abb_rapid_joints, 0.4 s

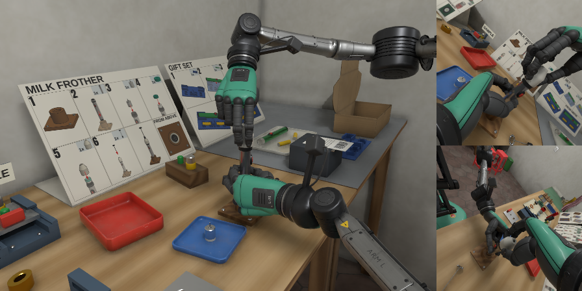R joints 83 13 -65 62 102 -88 -68, 530 32 172, 0 1 -100, -41 91 1, 22, tips 16 29 124, 24 66 125, 6 66 125, -10 43 56, -22 42 51. L joints 5 21 -34 111 -45 -30 144, 530 29 89, 63 -75 -18, -77 -64 -1, 11, tips 22 -35 123, 27 -60 125, 10 -62 125, -10 -43 55, -22 -42 51. Torso joints 239. Base. Camera 196 570 383, 56 -75 -34, -81 -59 -2
T_ROB_R: MoveAbsJ [82.6,13.1,-65.2,62.0,101.8,-87.6,-68.2], vmax, fine, tool0;
T_ROB_R: g_MoveTo 22.4;
T_ROB_R: Set_thumb [15.9,28.5,123.7];
T_ROB_R: Set_index [23.7,66.1,125.1];
T_ROB_R: Set_middle [5.8,65.7,125.4];
T_ROB_R: Set_ring [-9.8,43.0,55.9];
T_ROB_R: Set_little [-22.1,42.1,50.9];
T_ROB_L: MoveAbsJ [5.4,20.9,-34.2,111.0,-44.9,-29.6,144.5], vmax, fine, tool0;
T_ROB_L: g_MoveTo 10.7;
T_ROB_L: Set_thumb [22.3,-35.5,122.9];
T_ROB_L: Set_index [26.9,-59.9,125.1];
T_ROB_L: Set_middle [9.6,-62.5,124.6];
T_ROB_L: Set_ring [-10.1,-43.4,55.5];
T_ROB_L: Set_little [-21.9,-41.8,50.9];
Set_torso [239.5];
Set_base [0.0,0.0,0.0];

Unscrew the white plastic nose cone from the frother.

T_ROB_R: MoveAbsJ [85.1,6.9,-65.5,51.1,103.0,-96.2,-82.7], vmax, fine, tool0;
T_ROB_R: g_MoveTo 7.2;
T_ROB_R: Set_thumb [18.6,68.3,104.8];
T_ROB_R: Set_index [20.7,43.2,116.6];
T_ROB_R: Set_middle [5.4,46.0,116.1];
T_ROB_R: Set_ring [-10.0,42.5,55.8];
T_ROB_R: Set_little [-21.7,42.1,50.9];
T_ROB_L: MoveAbsJ [4.8,21.3,-33.9,111.8,-44.8,-29.6,144.7], vmax, fine, tool0;
T_ROB_L: g_MoveTo 0.0;
T_ROB_L: Set_thumb [27.1,-71.9,102.1];
T_ROB_L: Set_index [20.4,-39.4,116.0];
T_ROB_L: Set_middle [4.5,-39.4,112.4];
T_ROB_L: Set_ring [-10.2,-43.7,55.3];
T_ROB_L: Set_little [-21.5,-41.8,50.9];
